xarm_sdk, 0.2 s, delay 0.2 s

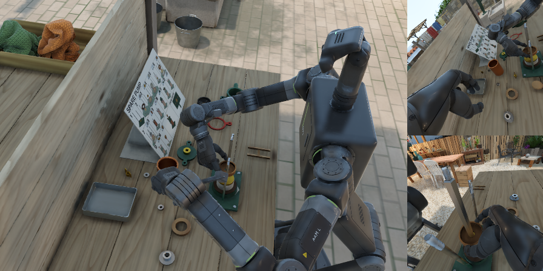R 319 4 897, -69 -2 -73, 1 100 -4, 39, tips 14 9 125, 15 81 125, 6 45 63, -10 43 56, -22 42 51. L 449 309 1100, 5 -8 -100, -53 84 -9, 28, tips 15 -25 124, 24 -69 126, 6 -68 125, -10 -40 66, -21 -39 59. Base. Camera 317 951 2000, 7 -70 -71, -99 -15 6
right.set_servo_cartesian([318.5, 4.0, 896.9, -177.0, -43.3, 177.3])
right.set_gripper_position(346)
right.move_thumb(14.0, 9.2, 124.5)
right.move_index(14.8, 81.3, 125.3)
right.move_middle(6.4, 45.2, 62.6)
right.move_ring(-9.9, 42.8, 56.0)
right.move_little(-21.9, 41.6, 50.6)
left.set_servo_cartesian([448.7, 309.2, 1100.5, -174.9, -0.1, -147.7])
left.set_gripper_position(247)
left.move_thumb(15.3, -25.5, 124.4)
left.move_index(24.0, -68.5, 125.5)
left.move_middle(6.4, -68.1, 124.9)
left.move_ring(-10.1, -40.1, 65.9)
left.move_little(-21.1, -39.4, 59.0)
base.move(0.0, 0.0, 0.0)

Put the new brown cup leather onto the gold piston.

right.set_servo_cartesian([318.2, 5.0, 863.0, -177.0, -43.1, 177.3])
right.set_gripper_position(212)
right.move_thumb(15.0, 24.9, 123.4)
right.move_index(16.1, 66.0, 123.5)
right.move_middle(6.4, 45.2, 62.5)
right.move_ring(-10.0, 43.0, 56.0)
right.move_little(-21.5, 41.6, 50.5)
left.set_servo_cartesian([448.7, 309.1, 1100.5, -174.9, -0.1, -147.7])
left.set_gripper_position(252)
left.move_thumb(15.1, -25.3, 124.3)
left.move_middle(7.1, -67.4, 124.9)
left.move_ring(-10.2, -40.0, 65.8)
left.move_little(-21.5, -39.5, 58.4)
base.move(-0.2, -0.2, 0.0)
